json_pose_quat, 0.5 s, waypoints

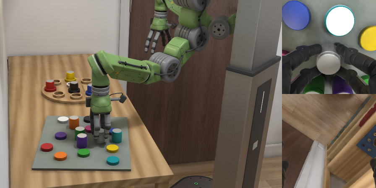R 409 -97 140, 0 0 -100, 0 100 0, 126, tips 18 -74 147, 18 74 147, -18 74 147, -18 -74 147. L 157 609 43, 0 0 -100, -79 61 0, 19, tips 18 17 147, 18 -18 147, -18 -17 147, -18 17 147. Base. Camera -798 1706 802, 54 -75 -39, -80 -60 5
{"right": {"position": [0.409, -0.097, 0.140], "rotation": [0.001, 0.000, -1.000, 0.000], "gripper": 0.126, "thumb": [0.018, -0.074, 0.147], "index": [0.018, 0.074, 0.147], "middle": [-0.018, 0.074, 0.147], "ring": [-0.018, -0.074, 0.147]}, "left": {"position": [0.157, 0.609, 0.043], "rotation": [0.001, 0.442, -0.897, 0.002], "gripper": 0.019, "thumb": [0.018, 0.017, 0.147], "index": [0.018, -0.018, 0.147], "middle": [-0.018, -0.017, 0.147], "ring": [-0.018, 0.017, 0.147]}, "base": [0.000, 0.000, 0.000]}

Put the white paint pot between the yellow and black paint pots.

{"right": {"position": [0.410, -0.097, 0.140], "rotation": [0.000, 0.000, -1.000, 0.000]}, "left": {"position": [0.174, 0.596, 0.083], "rotation": [-0.002, 0.412, -0.911, 0.000], "gripper": 0.000, "thumb": [0.019, 0.002, 0.141], "index": [0.018, 0.001, 0.138], "middle": [-0.018, 0.002, 0.138], "ring": [-0.018, -0.001, 0.139]}}
